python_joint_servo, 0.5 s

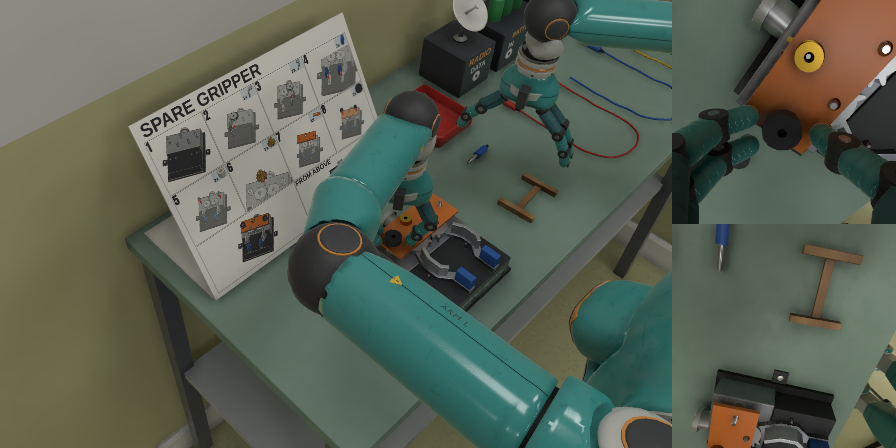R joints 75 70 -50 104 89 -97 -148, 471 -273 138, 0 0 -100, -95 -31 0, 126, tips 0 -90 136, 12 89 137, -12 89 138. L joints 101 29 -81 79 -88 82 -75, 498 -16 84, 0 0 -100, -82 -57 0, 34, tips 0 26 146, 12 -25 146, -12 -25 147. Torso joints 462. Base. Camera 79 566 915, 45 -48 -75, -71 -71 3
right.servo_j([1.316, 1.223, -0.880, 1.819, 1.555, -1.694, -2.580])
right.gripper.move(0.126)
right.move_thumb(0.000, -0.090, 0.136)
right.move_index(0.012, 0.089, 0.137)
right.move_middle(-0.012, 0.089, 0.138)
left.servo_j([1.770, 0.511, -1.414, 1.379, -1.532, 1.438, -1.308])
left.gripper.move(0.034)
left.move_thumb(0.000, 0.026, 0.146)
left.move_index(0.012, -0.025, 0.146)
left.move_middle(-0.012, -0.025, 0.147)
torso.move(0.462)
base.move(0.000, 0.000, 0.000)

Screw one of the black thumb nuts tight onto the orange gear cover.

right.move_index(0.012, 0.089, 0.138)
left.servo_j([1.776, 0.504, -1.421, 1.362, -1.523, 1.436, -0.171])
